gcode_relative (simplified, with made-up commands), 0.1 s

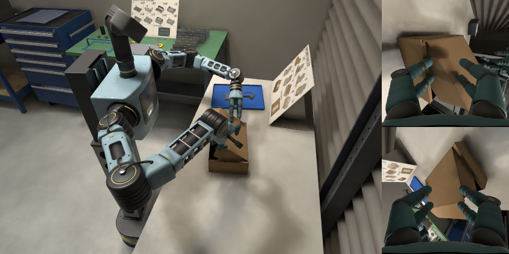R 440 -108 1009, 20 56 -81, -59 -59 -55, 50, tips 18 -33 131, 19 33 131, -19 33 131, -19 -33 131. L 472 119 916, 2 -87 -50, 1 -50 87, 48, tips 19 33 131, 19 -31 131, -19 -31 131, -19 32 131. Base. Camera 437 -798 1687, -14 73 -67, 99 14 -6

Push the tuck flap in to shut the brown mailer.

T1 G91 G1 X-14.7 Y6.4 Z1.0 A-2.5 B2.3 C-5.0 S49.8
T2 G91 G1 X0.0 Y0.0 Z0.0 A0.0 B0.0 C0.0 S50.1
